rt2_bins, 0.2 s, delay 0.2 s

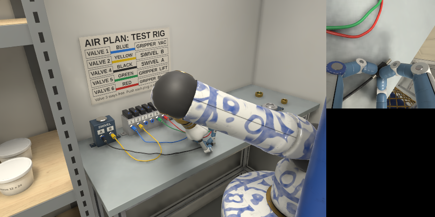R 444 24 7, 3 -58 -82, -85 -44 29, 8, tips 0 -15 131, 6 3 127, -11 9 132. Base. Camera -224 462 532, 85 -32 -41, -37 -93 -5

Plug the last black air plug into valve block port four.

0 128 129 137 128 128 128 255 128 127 128 128 128 128 127 128 129 128 128 128
